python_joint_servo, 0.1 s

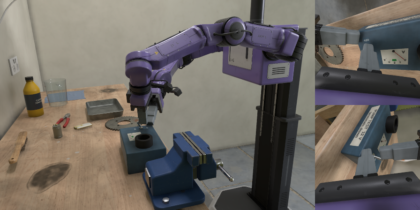R joints 78 -5 88 53 75 30 -99, 625 229 84, 41 72 -56, 28 49 83, 0. L joints 109 5 -8 38 52 -95 -12, 656 261 105, -7 -31 -95, 44 84 -31, 0. Torso joints 780. Camera 810 1084 418, -23 -93 -30, -97 26 -4
right.servo_j([1.356, -0.095, 1.529, 0.927, 1.303, 0.526, -1.736])
right.gripper.move(0.000)
left.servo_j([1.904, 0.092, -0.132, 0.668, 0.901, -1.651, -0.216])
left.gripper.move(0.000)
torso.move(0.780)

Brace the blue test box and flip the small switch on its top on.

right.servo_j([1.342, -0.122, 1.530, 0.876, 1.329, 0.539, -1.784])
left.servo_j([1.879, 0.098, -0.127, 0.624, 0.906, -1.674, -0.199])
